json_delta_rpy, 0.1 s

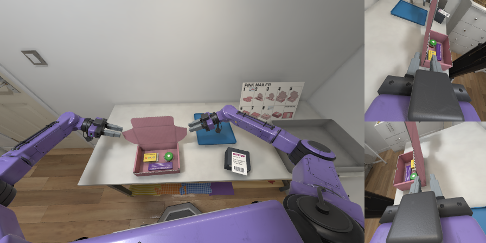R 523 -128 175, 3 91 -42, 99 -9 -12, 26. L 542 258 195, -13 -89 -43, -99 9 12, 30. Base. Head -9 50. Camera 126 -12 726, 63 -10 -77, -16 -99 0

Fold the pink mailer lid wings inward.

{"left": {"position": {"x": -2.0, "y": -18.3, "z": -0.1}}}
